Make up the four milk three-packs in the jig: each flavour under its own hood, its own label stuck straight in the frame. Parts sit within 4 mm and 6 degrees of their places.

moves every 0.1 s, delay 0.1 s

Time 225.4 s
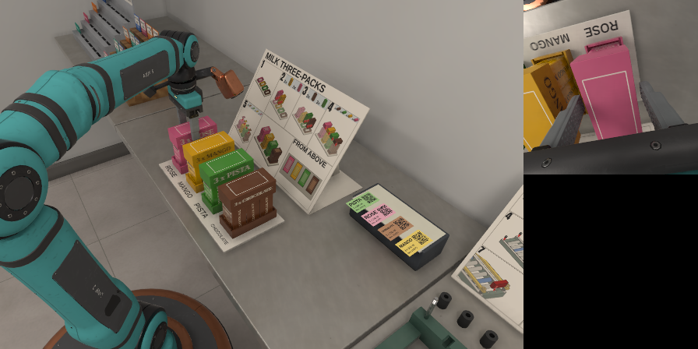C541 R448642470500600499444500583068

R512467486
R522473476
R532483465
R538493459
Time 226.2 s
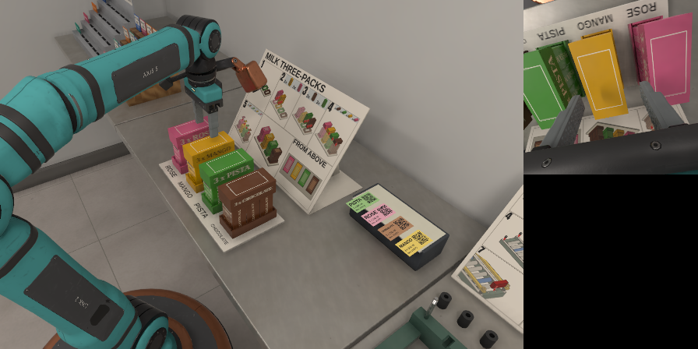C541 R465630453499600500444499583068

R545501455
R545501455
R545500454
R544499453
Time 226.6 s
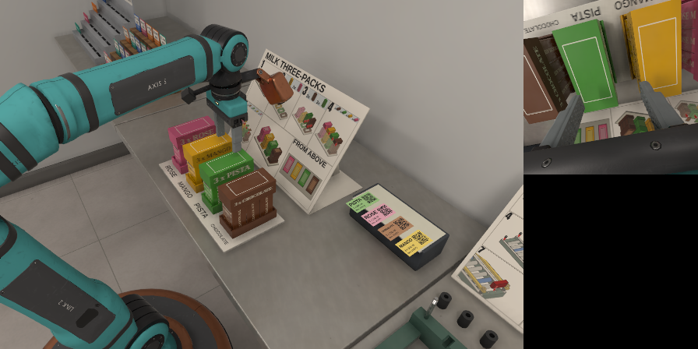C541 R480630438499600500444499583068

R544498453
R544499454
R545499455
R547499457
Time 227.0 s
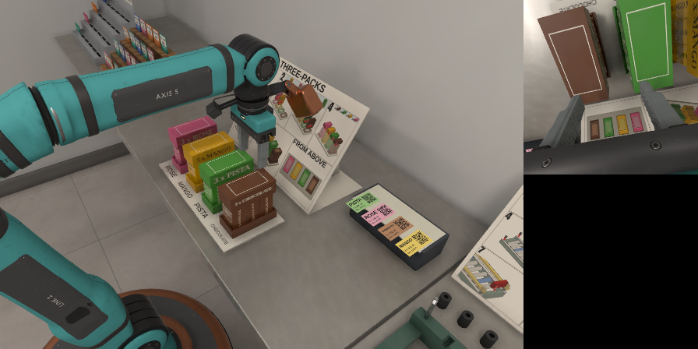C541 R495630423499600501444499583068

R549501458
R550503459
R551505460
R552505462
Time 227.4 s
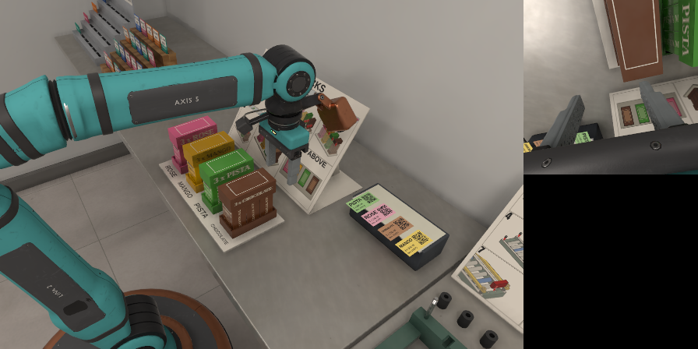C541 R511630409499600501444499583068

R553505465
R554506468
R556507471
R557508473
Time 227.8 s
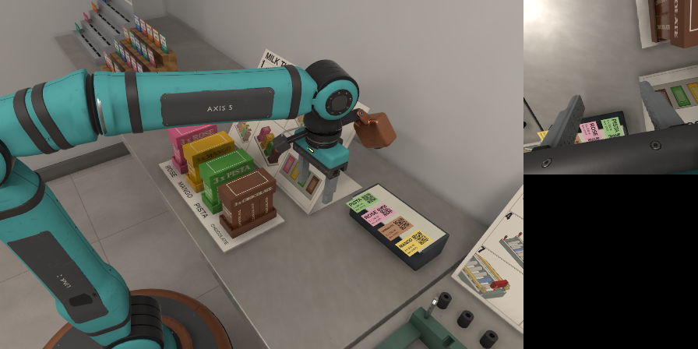C541 R528632397499600500444499583068

R557509474
R556509475
R554508476
R552507478500500499500
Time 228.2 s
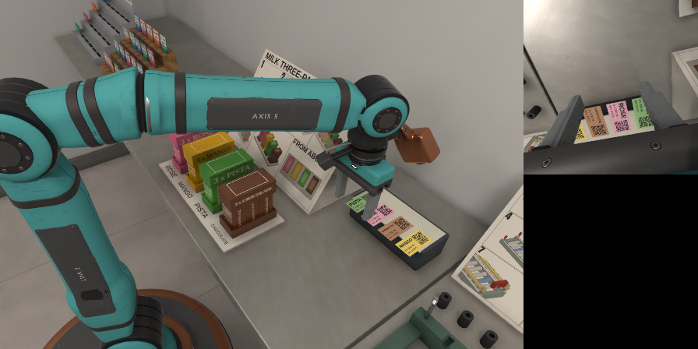C541 R548635388499600500444499583068

R548506479
R543505481
R538506483
R530510486
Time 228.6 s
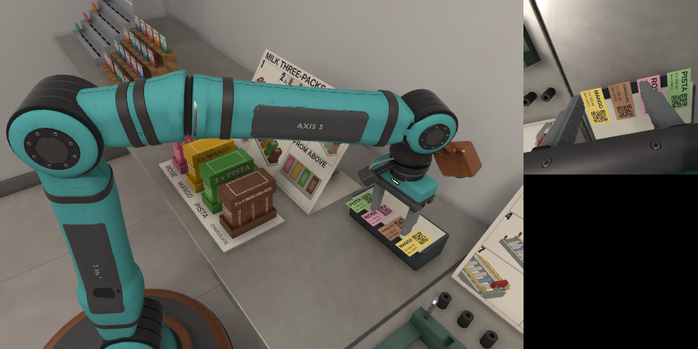C541 R565638381500600501444499583068

R521516490
R511519494
R504518498
R501514500
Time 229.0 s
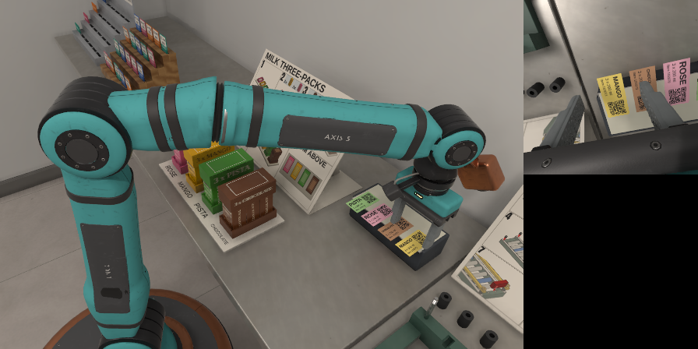C541 R574642377500600500444500583068

R500509500
hold
hold
hold
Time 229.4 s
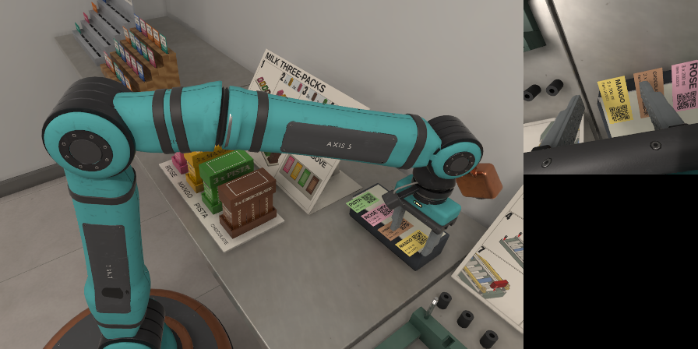C541 R574647377500600500444500583068

hold
hold
R498498501
hold
R498498502
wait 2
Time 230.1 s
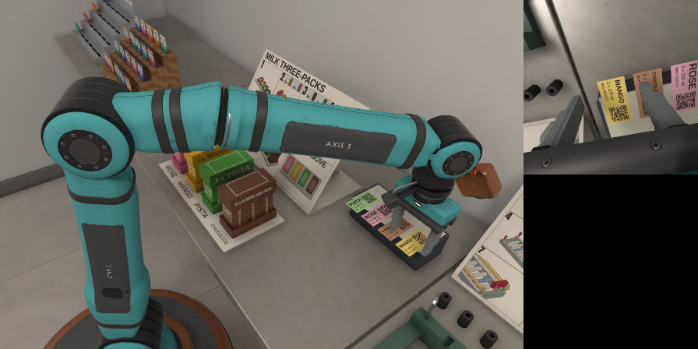C541 R574646377500600500444500583068

hold
R499503500500499500497
R499508500
R499513501500500500497
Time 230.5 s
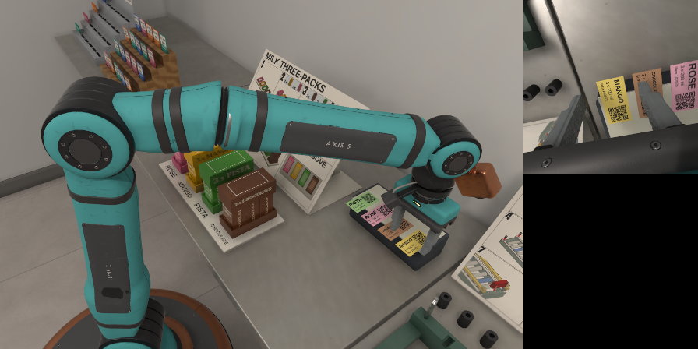C541 R574647377500600500444500583065

R499513501
R499512501500500500497
R498509500
R499505500500500500497
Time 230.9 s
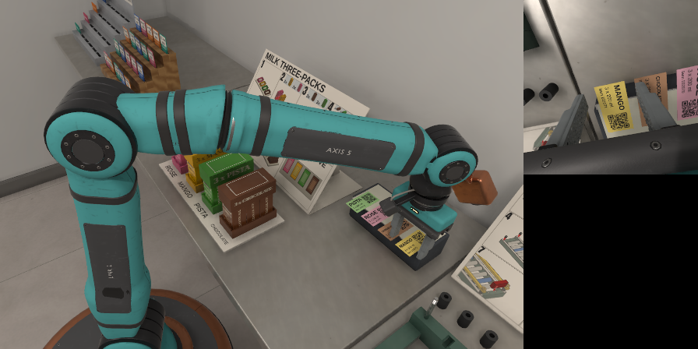C541 R574652378500600500444500583059

hold
R499499500500500499497
hold
R498498500500500499497
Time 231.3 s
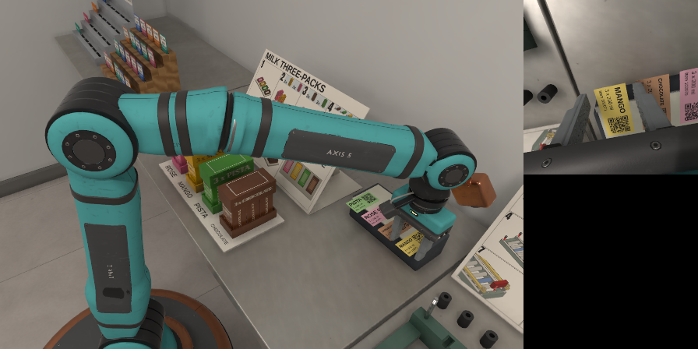C541 R574653377500600500444500583053

R498499500500500500500
R499499500500500500497
hold
R499498501500500500497
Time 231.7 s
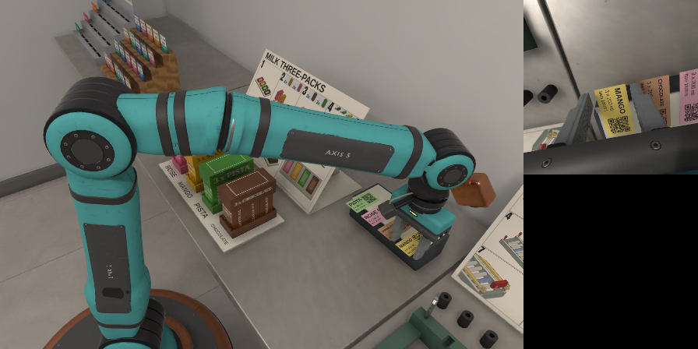C541 R574653377500600500444500583047

hold
R499498501500500500497
R499499500
hold
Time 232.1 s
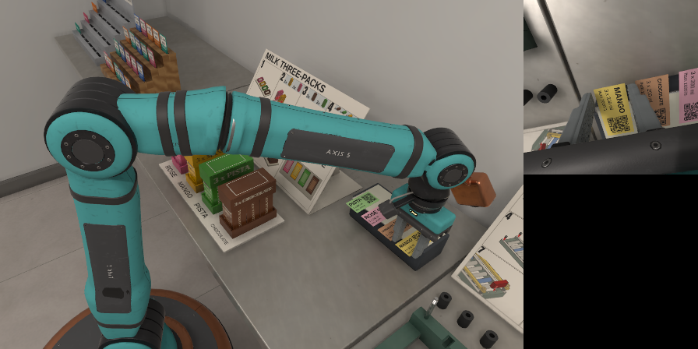C541 R574653378500600500444500583041

hold
R498498501
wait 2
R499499500
hold
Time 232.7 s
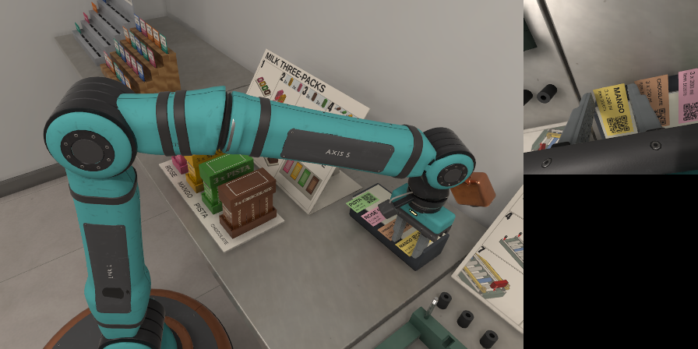C541 R574653378500600500444500583041

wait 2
R499499500
R499500500
R499501500
R499502500
R499503500
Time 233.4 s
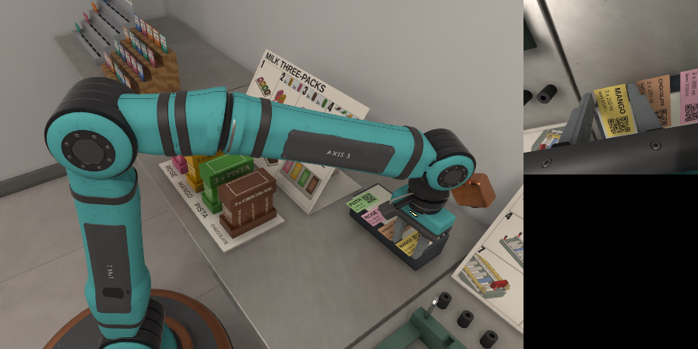C541 R574653377500600500444500583041

hold
R499501501
hold
hold
R499499500500501500497
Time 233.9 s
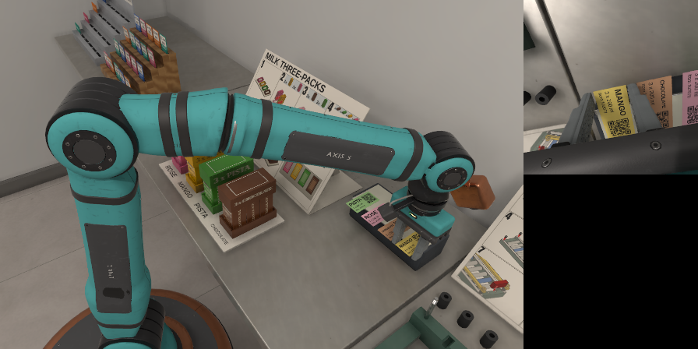C541 R574654378500600500444500583041

R498499501500501500496
R498499501500500500509
R499499501500500500497
hold
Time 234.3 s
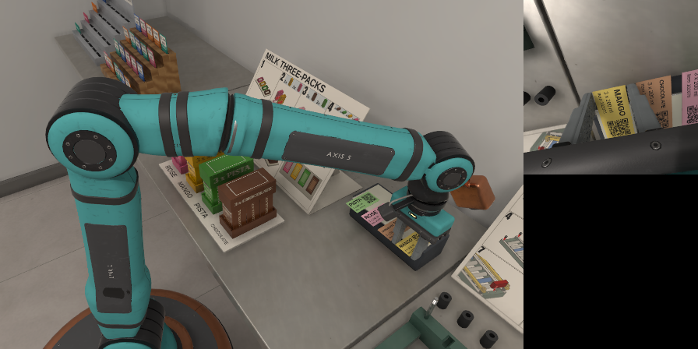C541 R574655378500600500444500583040

hold
hold
hold
R499499500500500499496
R499499500500500499509
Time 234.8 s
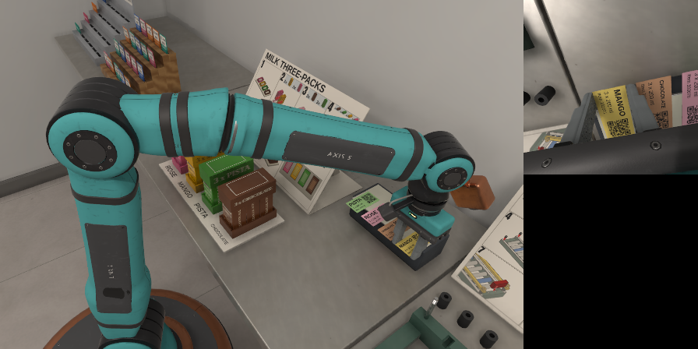C541 R574655378500600500444500583038

hold
hold
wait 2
R499498501
R499497501
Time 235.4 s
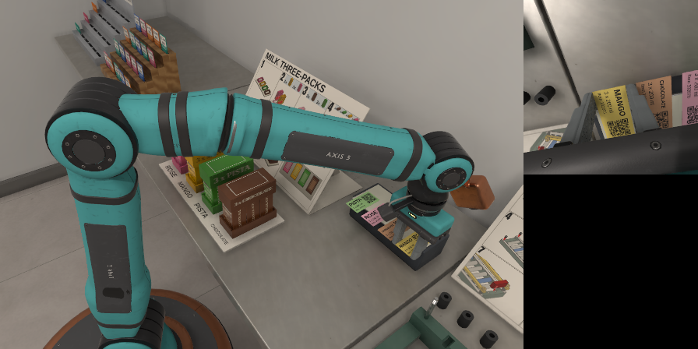C541 R574655378500600501444500583038

R499496501
hold
R499496500
R499497500500500500509
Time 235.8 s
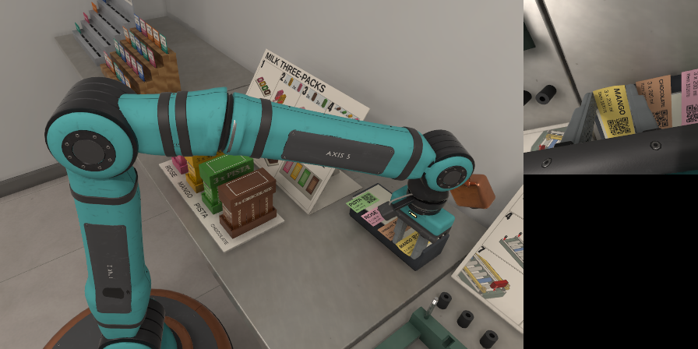C541 R574654378501600500444500583037

R498497500
R499497501
R499497501500500500497
R499497501500500500509
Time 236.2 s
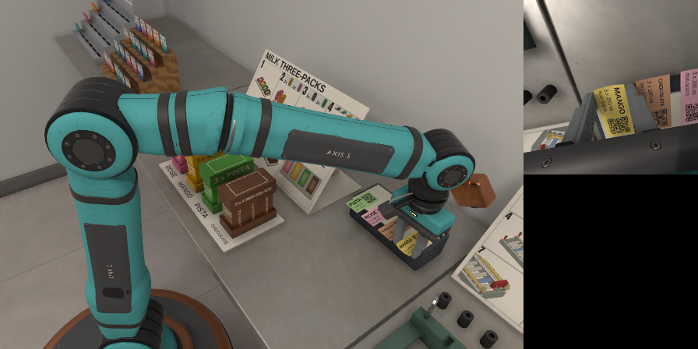C541 R574653377500600500444500583033

hold
hold
hold
hold
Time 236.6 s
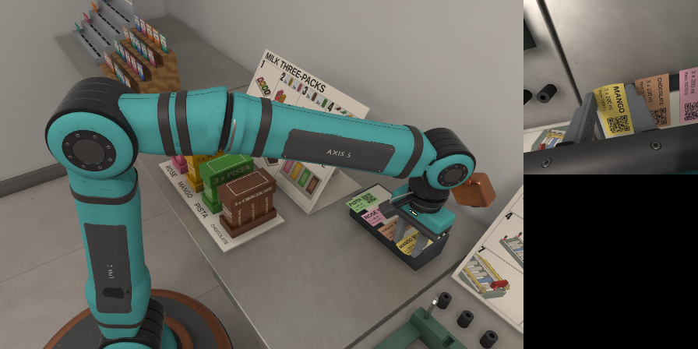C541 R574653378500600500444500583035

hold
hold
R499499500500500500507
hold
hold
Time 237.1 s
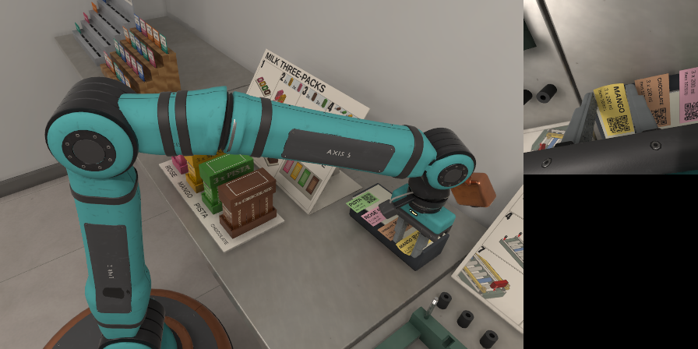C541 R574653378500600500444500583043

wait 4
R498493500
R498485501
R495479502501503500500
R493479504502507501500
